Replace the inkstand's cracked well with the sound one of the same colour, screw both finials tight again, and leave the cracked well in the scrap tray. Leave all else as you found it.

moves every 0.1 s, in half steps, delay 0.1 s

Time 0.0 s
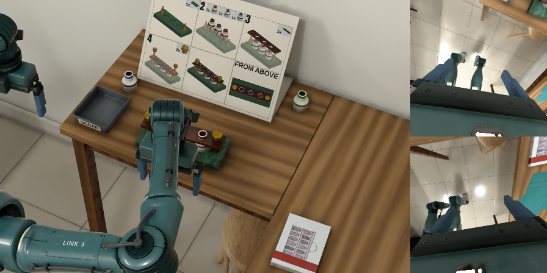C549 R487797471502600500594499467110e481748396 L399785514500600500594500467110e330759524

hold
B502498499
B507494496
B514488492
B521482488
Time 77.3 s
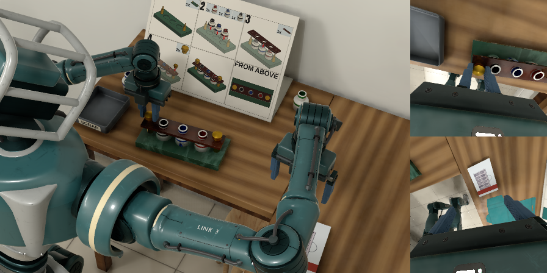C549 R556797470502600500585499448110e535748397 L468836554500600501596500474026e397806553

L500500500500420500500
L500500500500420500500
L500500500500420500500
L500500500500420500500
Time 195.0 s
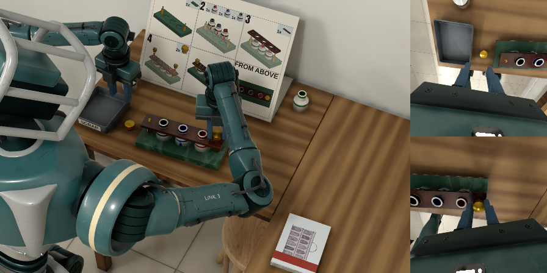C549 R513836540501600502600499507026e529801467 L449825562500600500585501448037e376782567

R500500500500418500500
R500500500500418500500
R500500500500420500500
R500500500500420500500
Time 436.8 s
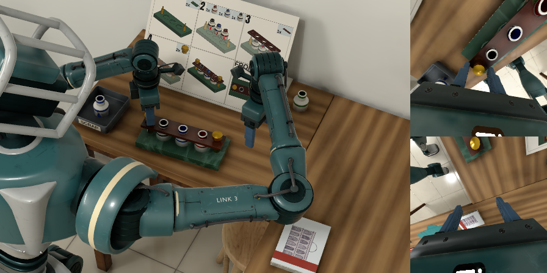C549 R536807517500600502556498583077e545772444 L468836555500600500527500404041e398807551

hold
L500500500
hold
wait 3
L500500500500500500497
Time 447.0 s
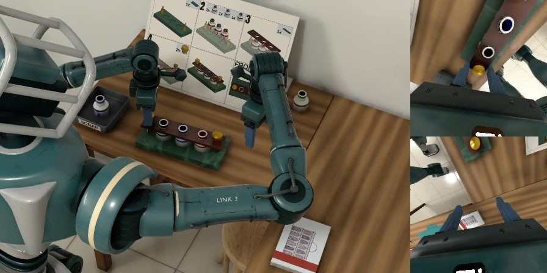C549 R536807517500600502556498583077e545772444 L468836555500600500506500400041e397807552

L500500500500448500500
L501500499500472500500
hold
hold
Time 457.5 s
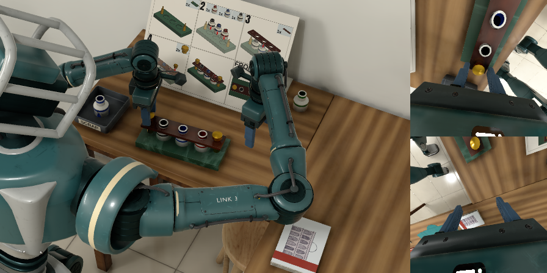C549 R536807517500600502556498583077e545772444 L468836555500600500489500401040e397806552

L500500500500438500500
L500500500501448501500
L500500500500472500500
L500500500500492500500
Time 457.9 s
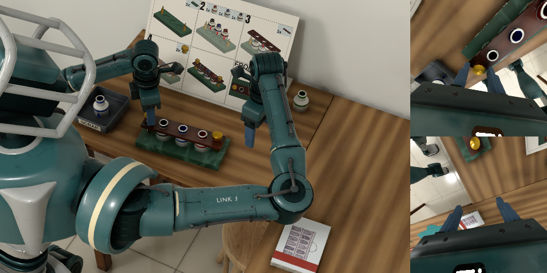C549 R536807517500600502556498583077e545772444 L468836555500600501529501404040e399809549

L500500500
hold
hold
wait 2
L500500500500500500497
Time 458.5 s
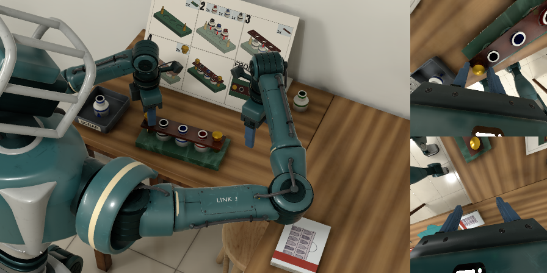C549 R536807517500600502556498583077e545772444 L468836555500600501530501405040e399809549

hold
L500500500500500500497
hold
L500500500500500500497
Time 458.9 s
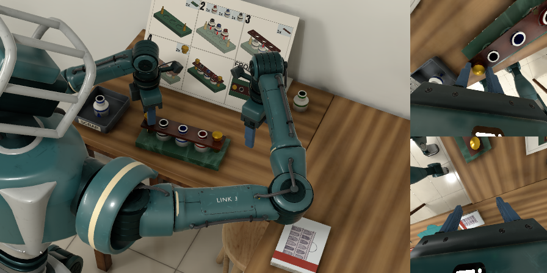C549 R536807517500600502556498583077e545772444 L468836555500600501530501405035e399809549

hold
L500500500500500500497
hold
L500500500500500500497
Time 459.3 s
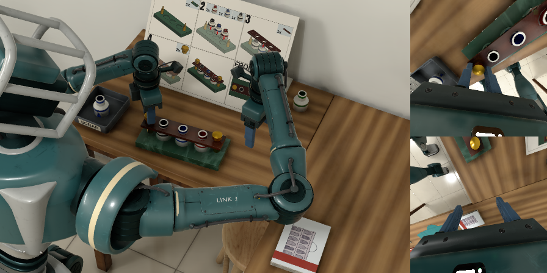C549 R536807517500600502556498583077e545772444 L468836555500600501530501405029e399809549

hold
L500500500500500500497
hold
L500500500500500500497
L500500500500500500497
L500500500500500500497
hold
L500500500500500500497
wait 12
L500500500500512500500
L500500500500542500500
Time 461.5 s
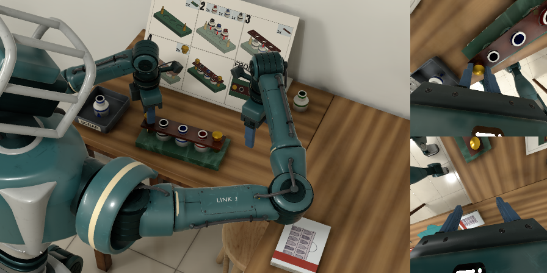C549 R536807517500600502556498583077e545772444 L468836555500600501529501404026e399809550

L500500500500570500500
L500500500500580500500
L500500500500582500500
L501500499500582500500
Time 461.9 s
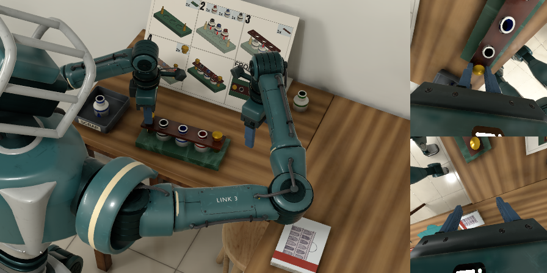C549 R536807517500600502556498583077e545772444 L468836555501600500481500402027e397805553

L500500500501574501500
L500500500500554500500
L500500500500536500500
L500500500500528500500
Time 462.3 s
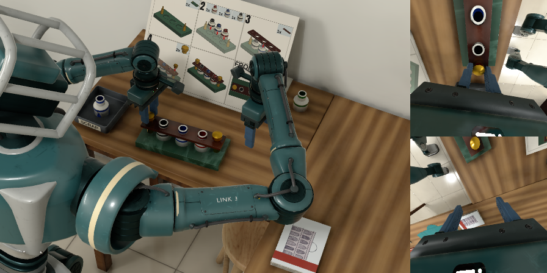C549 R536807517500600502556498583077e545772444 L468836555500600500439500421027e396802555

L500500500500526500500
L500500500500528500500
L500500500500528500500
L500500500500526500500
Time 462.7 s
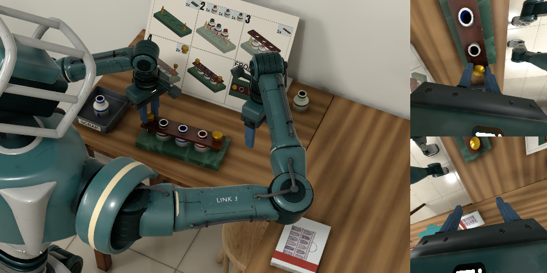C549 R536807517500600502556498583077e545772444 L468836555500600500424500435026e396801555

L500500500500526500500
L500500500500494500500
L500500500500482500500
hold
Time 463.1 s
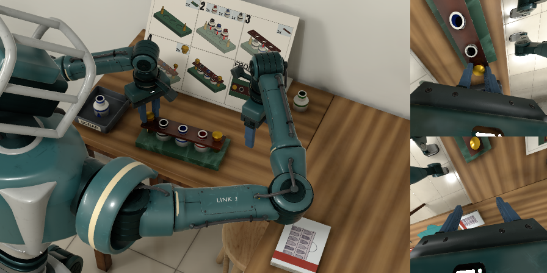C549 R536807517500600502556498583077e545772444 L468836555500600500421500438026e396801556

hold
L500500500500500500497
L500500500500500500514
hold
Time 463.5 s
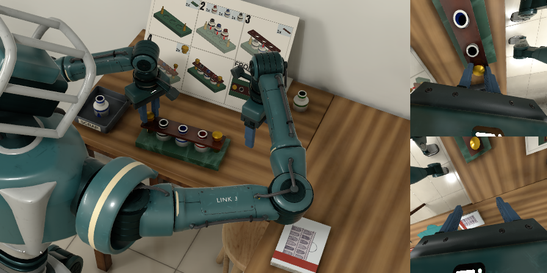C549 R536807517500600502556498583077e545772444 L468836555500600500422500438030e396801556

hold
hold
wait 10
L500500500500490500500
L500500500500466500500
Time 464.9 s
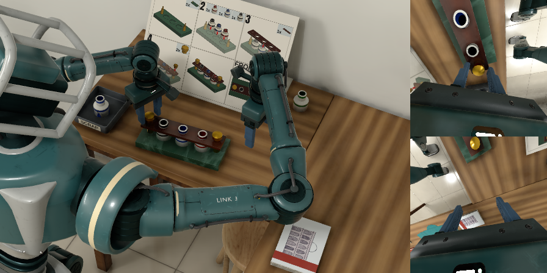C549 R536807517500600502556498583077e545772444 L468836555500600500424500436040e396801555

L500500500500446500500
L500500500500440500500
L500500500500438500500
L499500499500438500500
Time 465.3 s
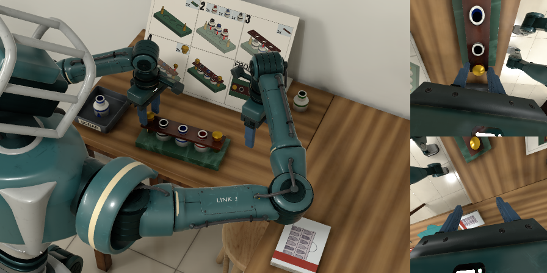C549 R536807517500600502556498583077e545772444 L468836555500600500452500412040e397804553

L501500499500448500500
L501502499500472500500
hold
hold
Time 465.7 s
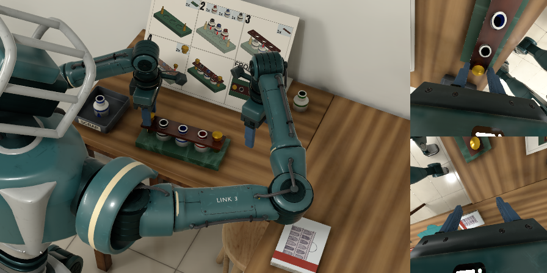C549 R536807517500600502556498583077e545772444 L468836555500600500480500402040e397806552

L500500500500500500500
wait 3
L500500500500500500492
hold
L500500500500500500492
L500500500500500500492
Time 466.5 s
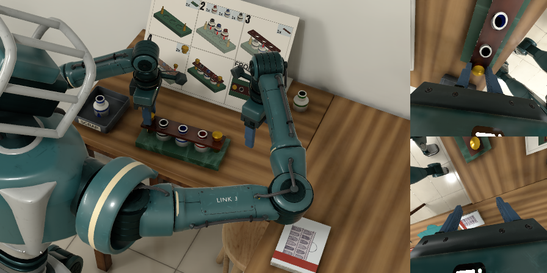C549 R536807517500600502556498583077e545772444 L468836555500600500480500402028e397806552

L500500500500500500492
hold
hold
L499500499500500500492
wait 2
L500500500
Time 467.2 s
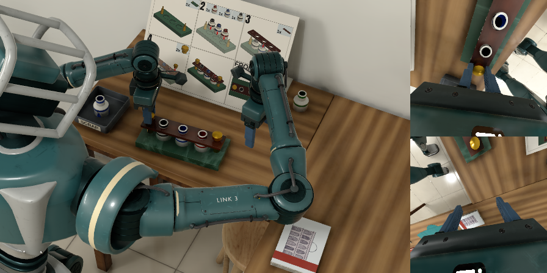C549 R536807517500600502556498583077e545772444 L468836555500600500480500402026e397806552

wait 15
L500500500500504500500
L500500500500512500500
L500500500500520500500
L500500500500520500500
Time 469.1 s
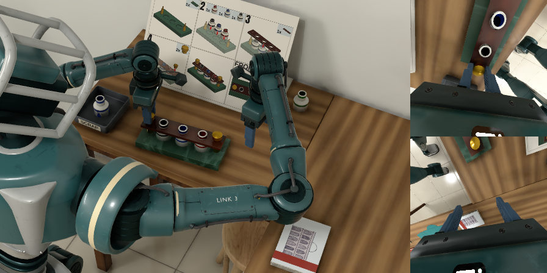C549 R536807517500600502556498583077e545772444 L468836555500600500473500404026e397805553

L500500500500516500500
L500500500500512500500
L500500500500510500500
L500500500500510500500
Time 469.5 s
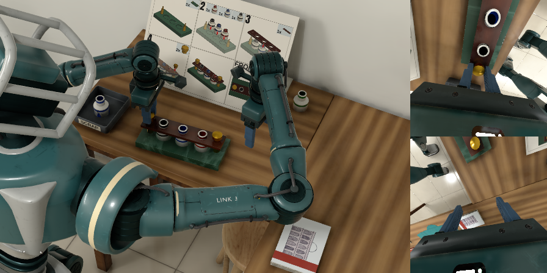C549 R536807517500600502556498583077e545772444 L468836555500600500465500406025e397805553

L500500500500510500500
L500500500500498500500
hold
hold
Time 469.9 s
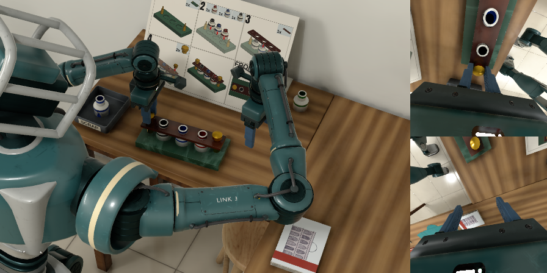C549 R536807517500600502556498583077e545772444 L468836555500600500464500407025e397805553

hold
hold
L500500500500498500515
hold
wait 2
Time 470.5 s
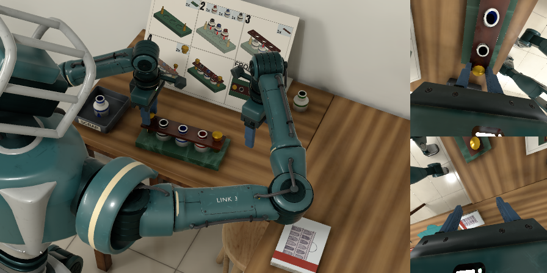C549 R536807517500600502556498583077e545772444 L468836555500600500465500406040e397805553

hold
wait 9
L500488500
L500474500e501480513
L499462499e500466518
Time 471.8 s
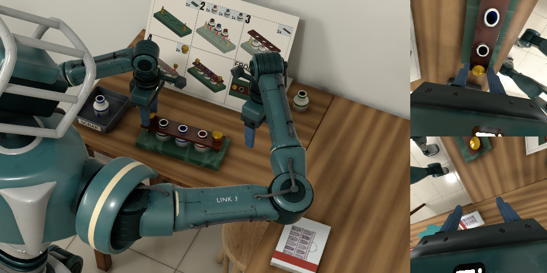C549 R536807517500600502556498583077e545772444 L468835555500600500465500406040e397803554

L496456498e496460522
L485452495500498500500e487456528
L471456491500494500508e471454531
L457460487500486500500e460456530
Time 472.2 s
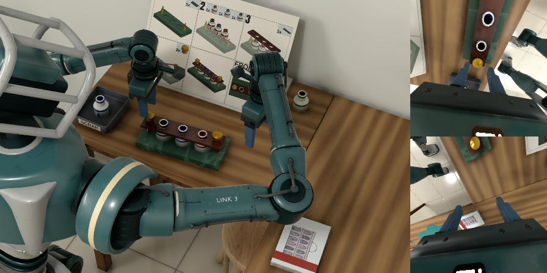C549 R536807517500600502556498583077e545772444 L466825554501600501466501406040e394794560

L446466484500480500519e451458530
L440470484499478501500e444458528
L439468482499476501529e442454525
L440468484499476501500e442450522
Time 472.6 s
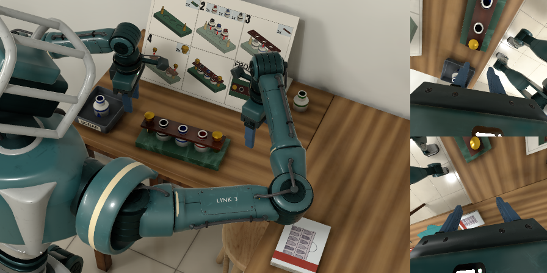C549 R536807517500600502556498583077e545772444 L454818551500600501480501402042e383784566

L441472485497476500533e442448516
L444474485497476500500e444446512
L447476485500478500525e444446509
L451478484500478500500e453452504
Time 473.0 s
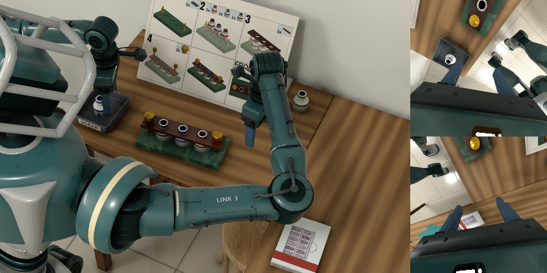C549 R536807517500600502556498583077e545772444 L442812547501600500497500400078e371773568

L458478486499476501517e459460502
L465482488499476501500
L474486491500478500500
L486492496500488500500
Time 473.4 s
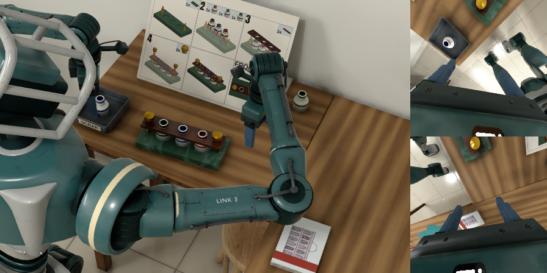C549 R536807517500600502556498583077e545773444 L433808544501600500515500401099e363767568

L496498498
hold
hold
hold
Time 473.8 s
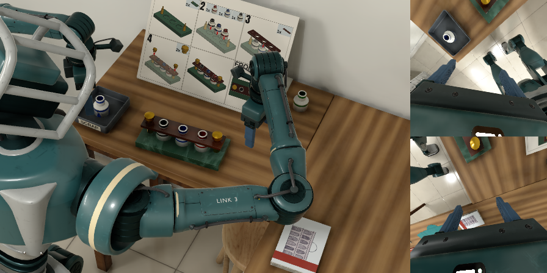C549 R536807517500600502556498583077e545772444 L432807544501600500518500402099e363767568

hold
hold
hold
hold
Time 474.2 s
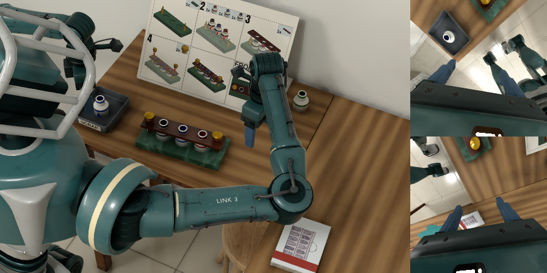C549 R536807517500600502556498583077e545773444 L432807544500600500518500402099e363767568

hold
hold
hold
hold
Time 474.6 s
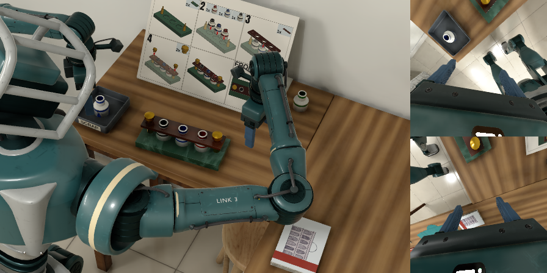C549 R536807517500600502556498583077e545773444 L432807544500600500518500402099e363767568

done
